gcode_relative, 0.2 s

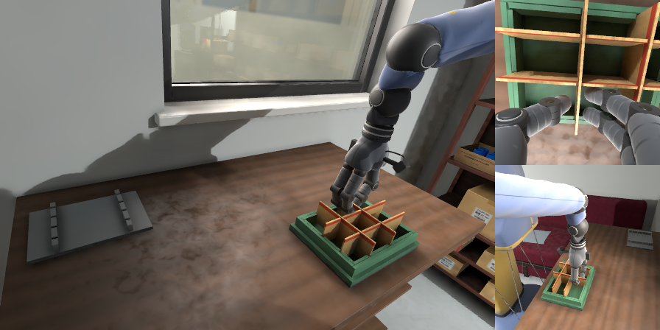R 558 -278 75, 0 3 -100, 3 100 3, 16, tips 0 -20 177, 15 19 178, -15 19 178. Camera 264 282 447, 70 -54 -46, -56 -82 11

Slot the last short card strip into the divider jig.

G91 G1 X0.8 Y0.0 Z1.5 A0.0 B0.0 C0.0 S16.9
